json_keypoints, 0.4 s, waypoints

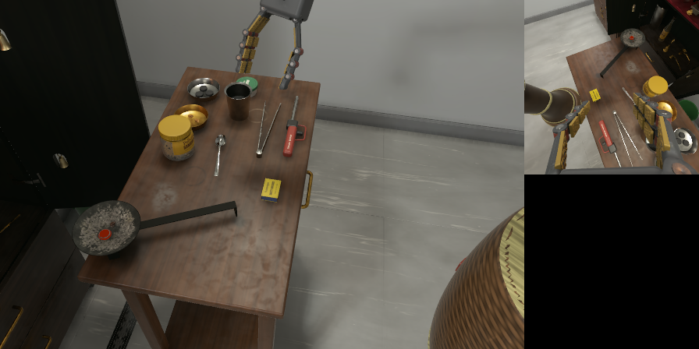R 702 127 1162, -19 48 -86, 93 38 1, 88. Camera 94 557 1689, 54 -38 -75, -56 -83 1
{"arm": {"points": [724.5, 69.8, 1264.8, 651.8, 106.9, 1161.7, 751.5, 147.8, 1162.4]}}

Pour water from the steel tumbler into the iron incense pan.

{"arm": {"points": [737.0, 2.0, 1197.0, 692.1, 89.0, 1109.2, 799.5, 79.7, 1111.3]}}
